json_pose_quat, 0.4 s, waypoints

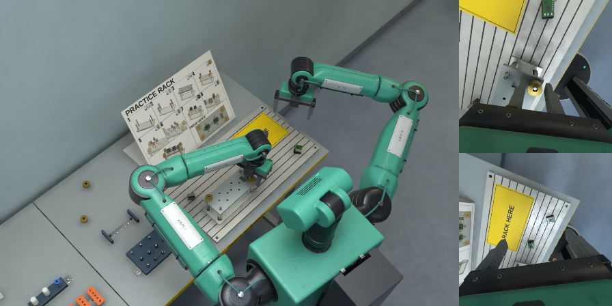R 513 -327 193, 0 1 -100, -76 -65 -1, 110. L 415 -84 93, -1 0 -100, -92 -40 1, 34. Base. Camera -268 593 1616, 44 -36 -82, -59 -81 4
{"right": {"position": [0.513, -0.327, 0.193], "rotation": [0.003, -0.907, 0.421, -0.001], "gripper": 0.110}, "left": {"position": [0.415, -0.084, 0.093], "rotation": [0.003, 0.835, -0.550, -0.002], "gripper": 0.034}, "base": [0.000, 0.000, 0.000]}

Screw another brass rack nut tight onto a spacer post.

{"left": {"rotation": [0.000, 0.990, -0.141, -0.003]}}
